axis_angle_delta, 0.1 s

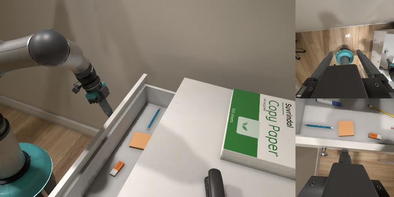R 190 -482 86, 0 -45 -89, -100 -1 0, 0. L 461 -40 397, 0 0 -100, 0 -100 0, 80. Camera -414 -883 802, 70 29 -65, 40 -92 1

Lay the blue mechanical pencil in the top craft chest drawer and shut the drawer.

right position: 0.0 -1.1 0.2; rotation: -0.97 -0.23 0.00 1.0
left position: 0.0 0.0 0.0
